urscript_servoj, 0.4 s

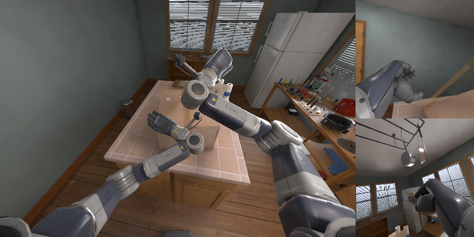R joints 17 82 -67 92 -28 -99 108, 639 -146 1534, 97 -15 -21, 4 -71 70, 0, tips 28 50 121, 17 48 122, 6 45 62, -10 43 55, -22 42 51. L joints -7 46 -57 80 -59 -116 113, 572 95 1282, 81 37 -46, 2 -79 -62, 45, tips 15 -17 125, 21 -77 126, 4 -77 125, -12 -77 122, -27 -79 109. Torso joints 802. Base. Head 0 41. Camera 122 3 1671, 75 0 -66, 0 -100 0
servoj([0.3016, 1.4255, -1.1753, 1.6129, -0.4952, -1.7227, 1.8935]) # right
rq_move(255) # right
set_thumb([0.028, 0.050, 0.121]) # right
set_index([0.017, 0.048, 0.122]) # right
set_middle([0.006, 0.045, 0.062]) # right
set_ring([-0.010, 0.043, 0.055]) # right
set_little([-0.022, 0.042, 0.051]) # right
servoj([-0.1256, 0.8021, -1.0023, 1.3932, -1.0359, -2.0207, 1.9754]) # left
rq_move(136) # left
set_thumb([0.015, -0.017, 0.125]) # left
set_index([0.021, -0.077, 0.126]) # left
set_middle([0.004, -0.077, 0.125]) # left
set_ring([-0.012, -0.077, 0.122]) # left
set_little([-0.027, -0.079, 0.109]) # left
set_torso([0.802])
set_base([0.000, 0.000, 0.0000])
set_head([0.0009, 0.7214])

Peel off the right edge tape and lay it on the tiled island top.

servoj([0.3084, 1.4316, -1.1675, 1.6127, -0.5107, -1.7295, 1.9006]) # right
set_thumb([0.024, 0.088, 0.091]) # right
set_index([0.028, 0.008, 0.089]) # right
set_little([-0.021, 0.041, 0.051]) # right
servoj([-0.3269, 0.7950, -0.7522, 1.1308, -1.1216, -1.8771, 2.0872]) # left
rq_move(137) # left
set_ring([-0.012, -0.078, 0.122]) # left
set_little([-0.028, -0.080, 0.109]) # left
set_base([0.000, 0.000, -0.0002])
set_head([0.0006, 0.7200])
